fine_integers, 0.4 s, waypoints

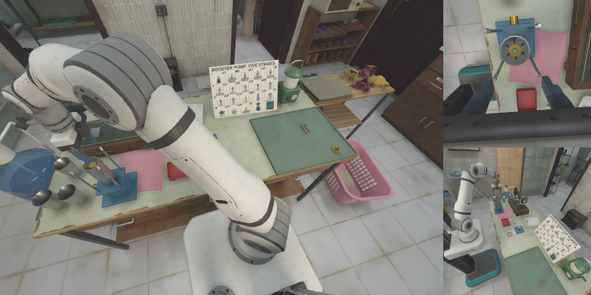R 450 456 317, 0 0 -100, 100 -4 0, 75. Base. Camera -7 129 801, 56 -17 -81, -30 -96 0
45037,45566,31676,22615,21784,-66,7523,0,0,0

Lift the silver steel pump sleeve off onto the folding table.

45035,49428,30147,22651,21801,-3,7523,9,2,-1
